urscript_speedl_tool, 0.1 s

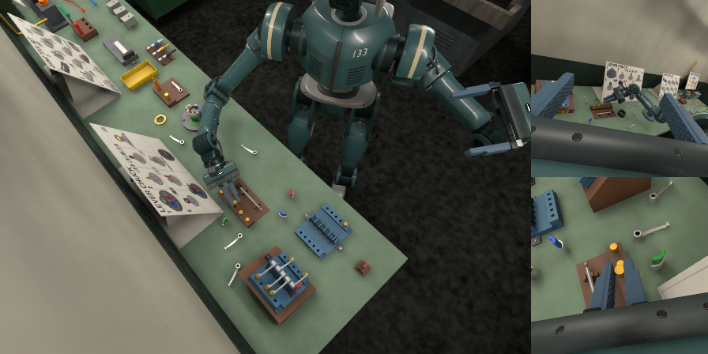R -175 979 395, 37 64 -67, -87 0 -49, 13. L 358 560 378, -99 7 -12, -13 -22 97, 110. Base. Camera 1062, -7 90 44, 100 7 0

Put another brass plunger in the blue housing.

speedl(in_tool([0.159, -0.103, 0.078, 0.00, 0.00, 0.00]), a=5) # right
rq_move(255) # right
speedl(in_tool([0.000, 0.000, 0.000, 0.00, 0.00, 0.00]), a=5) # left
rq_move(0) # left
set_base([0.000, 0.000, 0.00])
